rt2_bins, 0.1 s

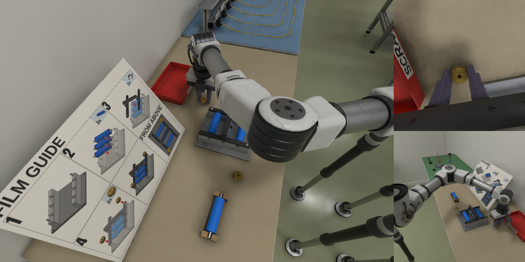R 759 -71 21, 0 0 -100, -100 0 0, 26. Base. Camera 590 429 576, 22 -52 -82, -94 -33 -4

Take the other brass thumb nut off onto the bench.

0 128 128 127 128 128 128 254 128 128 128
